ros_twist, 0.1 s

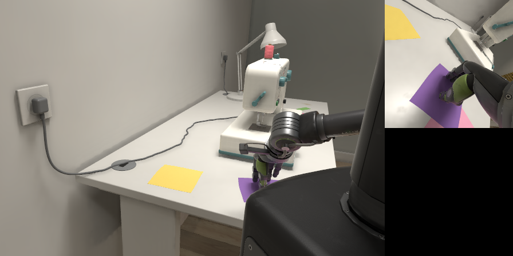R 519 -262 750, 0 0 -100, 91 -42 0, 39, tips 16 22 113, 25 77 114, 6 78 114, -11 79 111, -28 79 98. Camera -41 184 1133, 87 -38 -32, -38 -92 4

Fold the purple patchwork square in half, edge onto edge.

twist: {linear: {x: -0.005, y: -0.001, z: -0.032}, angular: {x: 0.00, y: 0.00, z: 0.00}}
gripper: {position: 0.039}
thumb: {thumb_x: 0.000, thumb_y: 0.000, thumb_z: 0.000}
index: {index_x: 0.000, index_y: 0.000, index_z: 0.000}
middle: {middle_x: 0.000, middle_y: 0.000, middle_z: 0.000}
ring: {ring_x: 0.000, ring_y: 0.000, ring_z: 0.000}
little: {little_x: 0.000, little_y: 0.000, little_z: 0.000}
